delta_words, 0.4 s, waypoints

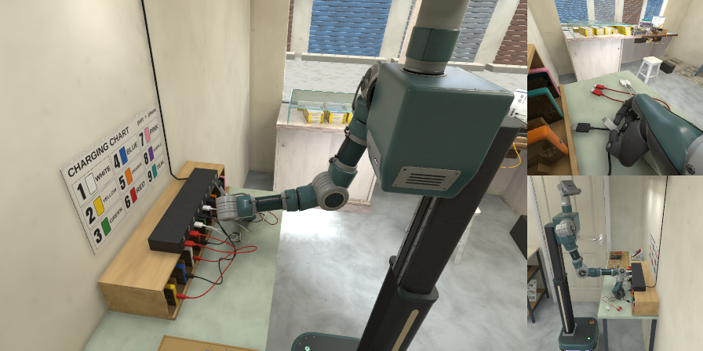R -74 729 854, -31 85 42, 81 0 59, 3, tips 17 33 107, 19 57 108, 7 44 65, -10 42 58, -22 41 53. Base. Camera 731, 2 54 84, 100 -3 0

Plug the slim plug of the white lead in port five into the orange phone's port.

R left 4 near 3 ccw 22 close 3t501505497i501495498m500500500r500500500l501500501 B500500500
